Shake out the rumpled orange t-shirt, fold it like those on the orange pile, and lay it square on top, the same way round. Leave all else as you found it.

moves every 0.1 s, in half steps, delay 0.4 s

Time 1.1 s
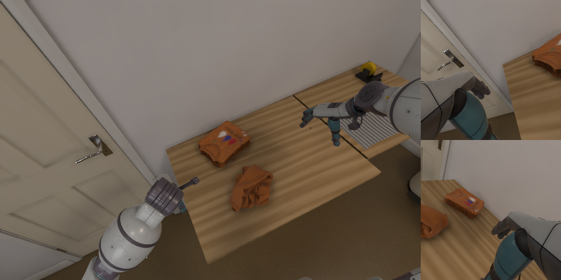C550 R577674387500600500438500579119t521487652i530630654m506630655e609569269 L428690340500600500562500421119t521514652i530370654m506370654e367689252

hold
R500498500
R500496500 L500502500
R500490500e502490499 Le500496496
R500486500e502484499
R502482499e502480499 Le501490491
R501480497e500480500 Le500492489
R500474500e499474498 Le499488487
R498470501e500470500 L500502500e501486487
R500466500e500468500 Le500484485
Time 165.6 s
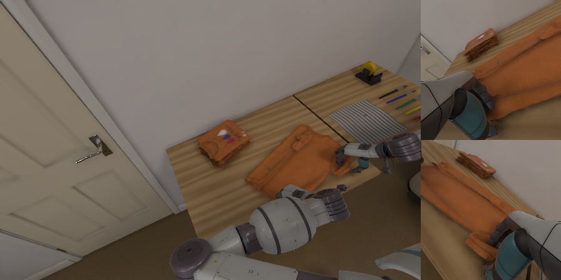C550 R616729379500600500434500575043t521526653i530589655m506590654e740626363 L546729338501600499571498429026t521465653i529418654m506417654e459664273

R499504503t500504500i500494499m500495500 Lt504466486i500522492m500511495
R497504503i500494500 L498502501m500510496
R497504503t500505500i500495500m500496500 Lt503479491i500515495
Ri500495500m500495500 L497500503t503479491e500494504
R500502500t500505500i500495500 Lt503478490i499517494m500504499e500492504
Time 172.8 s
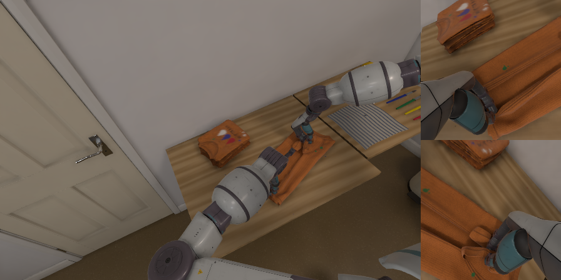C550 R582724416534587464440550563000t521548653i530566655m505563653e679614389 L529725354535587465561450438000t521445650i530431653m506433652e452648269

Rt501504497i500502498m501510500 Lt501505500i499498499m500493501
Rt500488500i500514500m501515501 Lt501519503i499488501m500486502
Rt500484500i501516500m501518501 Lt501522503i499486501m500486502
Rt500482501i501516500m500513501 Lt501519503
Rt500492500i500506500m500506500 Lt500508501i500496500m500497500
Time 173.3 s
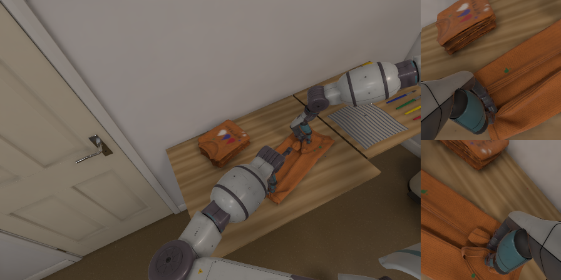C550 R581724417534587464440550563000t521548653i529566655m505564653e678614389 L528726356535587465561450438000t521445650i530431653m506432652e452649269

Rt500499500i500501500
Ri500498500m500499500 Lt500499500i500501500
hold
Ri500499500
hold
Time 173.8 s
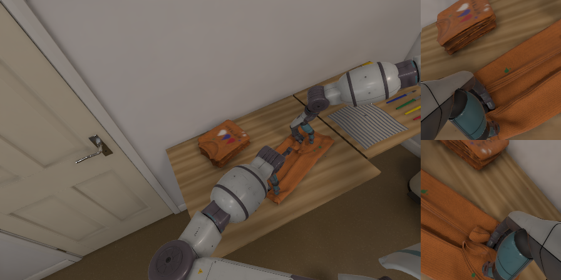C550 R581724417534587464440549563030t521532653i530583654m506583654e678614389 L528726356535587465561450438029t522467653i529418654m506418654e452649269

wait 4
R497496503t500499500i500502500m500502500e492492501 L498496505t500502500i500498500m500498500
R492492507 L495492509
R489486511 L490490513
R492486512 L486490514
R490482513 L484486515
R488480513 L486484514
R489480511 L490484513
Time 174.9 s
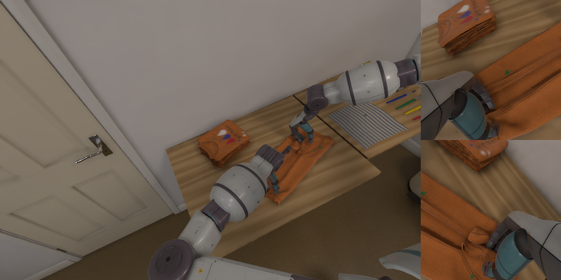C550 R580723418534587464440549563030t521533653i530583654m506583654e677613389 L527725357535587465561450438031t522468653i529417654m506416654e452648269

R493480509t500497500i500502500m500502500 L494484511t500502500i500498500m500498500
R497478508501498502500t500496500i500503500m500503500 L499480507501504502500t500503500i500497500m500497500
R503476507503498503500 L504476505503506503500
R509470507507496506500 L509470505509510505500
R512464508508492510500e535474495 L512464508511514506500
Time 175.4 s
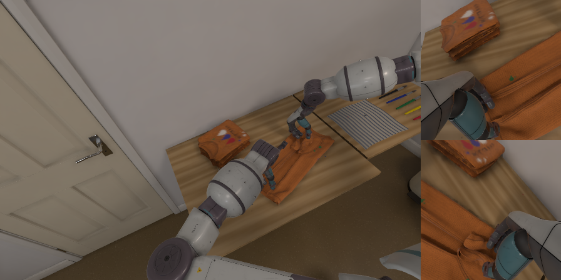C550 R577718421534587464440550563031t521533653i530584654m506584654e675612390 L524721360535587465561450438032t522468653i529416654m506416654e452647270

R513462512512490513500 L517460510514516509500
R517462515512490514500 L518458512515518511500e499484513
R519468516512490514500 L522460513515520511500e500484515
R519466516513490516500 L523458514515520511500
R518468512512490514500 L520462513515518511500
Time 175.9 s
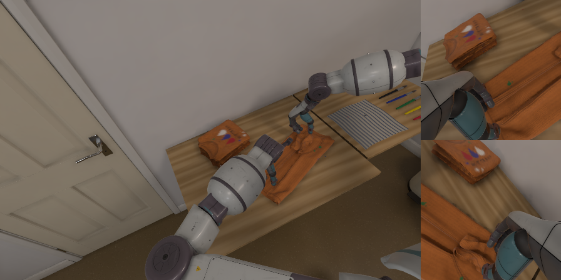C550 R579710424531590470435543563037t521529653i530587654m506587654e679608389 L525713363528590468557457430037t521471653i529413654m506413654e452645271

R518474508512490513500 L517468510514516509500
R513478506508492510500 L514476507511512506500
R510484504505494507500 L509484505506508504500
L503494503503506503500
hold
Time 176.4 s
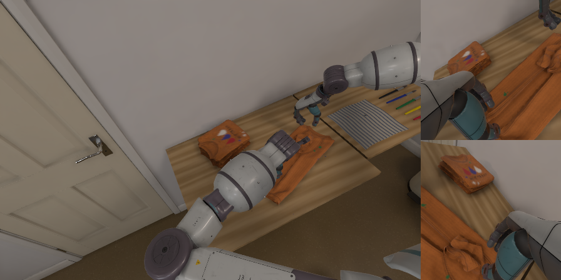C550 R583702428520597484425526560038t521529653i530587654m506587654e693604386 L530703366513597478547474416037t521471653i529413654m506413654e452641275

L500500500
hold
hold
hold
R508500499501498502500t500501500 L508500510500502500500t500499500i500499500
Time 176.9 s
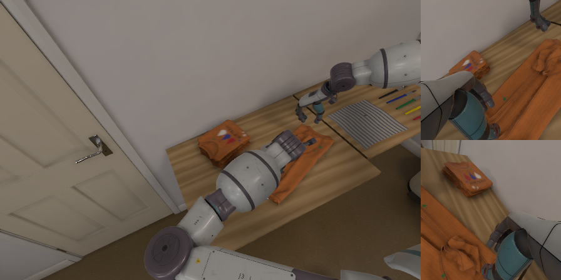C550 R584699429517598488421521558038t521529653i530587654m506587654e699604385 L531701368509598481543479412037t521471653i529413654m506413654e452641276

R514500499501494502500t501505500i500497500m500499500 L514500520502506499500t500495500i500501500m500501500
R523502499501492502500t500501500i500500501m500500501 L521500530503510501500t500499500i500500501
R530502499501490502500t501505500i500497500m500498500e527500491 L525502535503512501500t500498500i500501500
R534504499501486504500t500499500i500501500m500499500e534500488 L530504542504516500500t500502500e516504539
R539504500501484504500 L534504547504518500500
R542502498501484504500i500501500 L537502554504518500500
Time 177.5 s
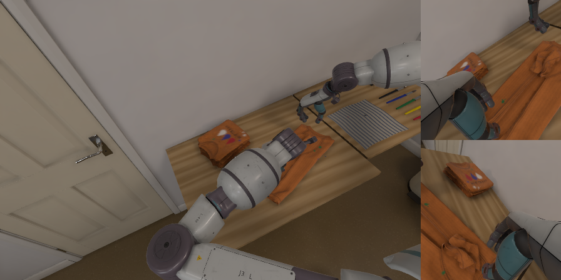C550 R586699429516598488420520556034t521531653i530585654m506586654e701604384 L533700370509598482540480411035t522468653i529413654m506413654e453641278

R548502496501482504500 L542502561504520500500
R550504495501480504500 L544502566507522501500
R549506493501480504500 L544502566507524501500
R546506492500480504500 L546502566506524500500e531504550
R545504495500478504500 L546500566506524500500e531500550
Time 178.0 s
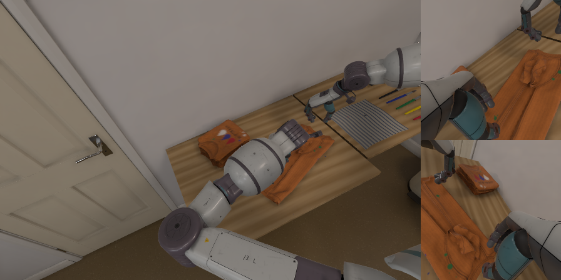C550 R596700428515599492412517545034t521531653i530586655m506585654e710606381 L541701383505598483526483405035t521470653i529414654m506414654e457643288

R544504497501478504500 L548498565508524499500e533502549
R543508496501476504500 L547500563506524500500e534504547
R542506496500476504500 L545502564506524500500e535504544
R539506495500476504500 L544504562506526500500e536504542
R535510495500478504500 L543508560506524500500e535506540
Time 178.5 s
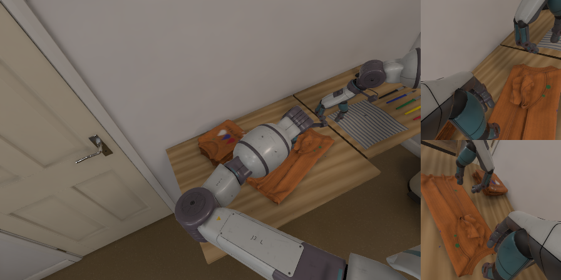C550 R609701427512599497405513527034t521531653i530586655m506585654e723610375 L553701401501599488505488401035t521470653i529414654m506414654e466645303

R527504498500478504500 L542504556506524500500e535504538
R519506499499478503500 L539504549506522498500e530502533
R511506500499478503500 L534506542506520498500
R503510497499478503500 L530510537504520499500
R499514496499476503500 L529514536504520499500
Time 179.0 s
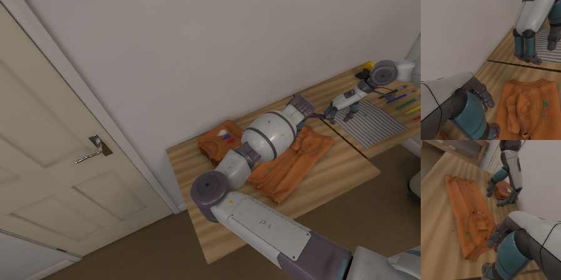C550 R618703426508600500401508507034t521531653i530586655m506585654e731614370 L565702418498600492483492402035t521470653i529414654m506414654e476646316

R496514495499474503500 L530518537504522499500
R493520494499472503500e481514512 L531524539503522497500
R490522491499472503500 L531524539503522497500
R488526487499470503500 L535524538504522499500
R489528489499470503500 L532524537504522499500e536506526
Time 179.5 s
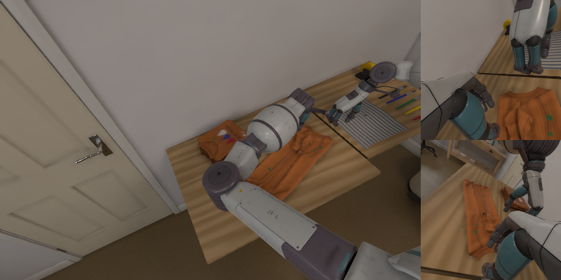C550 R620705426505600501401505485034t521531653i530586655m506585654e731619370 L574704429498600496464495407035t521470653i529414654m506414654e484647324

R492528490499472503500 L529528536504522499500e536506524
R491526493498472501500 L526528533504520499500
R491522493498474501500 L525528529501518497500
R491522493498478501500 L519522527501516497500
R493520492499482503500 L517518521502514499500
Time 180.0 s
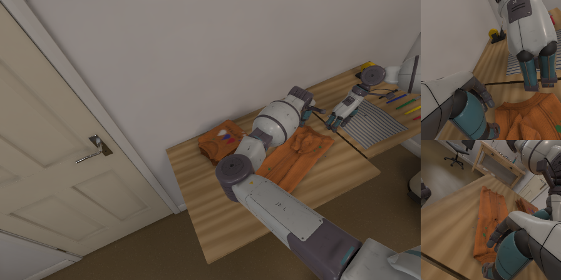C550 R618712423502600501409502459034t521531653i530586655m506585654e725624373 L582711439499600498445497416035t521470653i529414654m506414654e493649331

R493514494499486503500e483506507 L515514516502510499500
R496510495500490500500 L511510511502508499500
R497504497500494500500 L504504505
hold
hold
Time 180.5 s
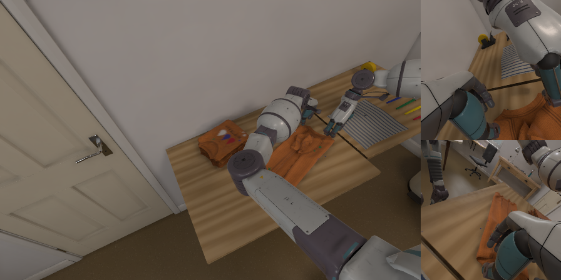C550 R615717421500600500419500441034t521531653i530586655m506585654e719630376 L588717446500600499433499426035t521470653i529414654m506414654e503652337

hold
hold
hold
R501506502t500497500i500502500m500503500 L500504500t500502500i500499500m500498500
R501510502 L500508500
R500514500i500502500 L500516500m500499500
